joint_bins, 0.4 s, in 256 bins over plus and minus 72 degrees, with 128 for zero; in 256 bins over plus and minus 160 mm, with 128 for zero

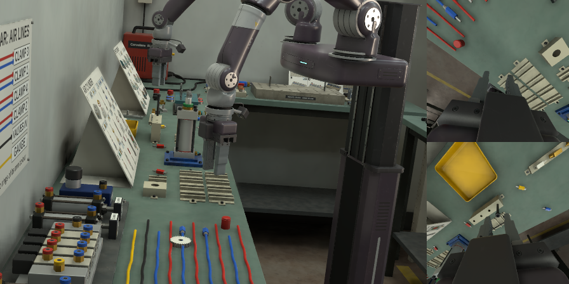R joints 37 55 22 61 1 43 -1, 462 -493 193, 0 1 -100, -61 -80 -1, 29. L joints 20 56 29 70 0 25 -1, 473 338 111, 0 0 -100, 34 -94 0, 39. Torso joints 925. Base. Camera 930 1868 543, -27 -93 -22, -96 26 9

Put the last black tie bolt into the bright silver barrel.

127 136 128 123 126 124 130 78 128 128 128 128 128 128 128 105 128 128 128 128
